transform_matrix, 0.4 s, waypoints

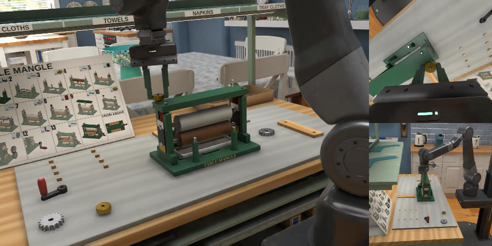R 532 141 983, -1 0 -100, 46 89 -1, 30. Base. Camera -240 480 1184, 84 -44 -32, -49 -87 -7
matrix: -0.890 0.456 -0.013 0.532 0.456 0.890 -0.004 0.141 0.010 -0.009 -1.000 0.983; gripper: 0.030
base: 0.000 0.000 0.000

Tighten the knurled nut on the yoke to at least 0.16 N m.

matrix: -0.628 0.778 -0.011 0.531 0.778 0.628 -0.005 0.141 0.003 -0.011 -1.000 0.982; gripper: 0.027
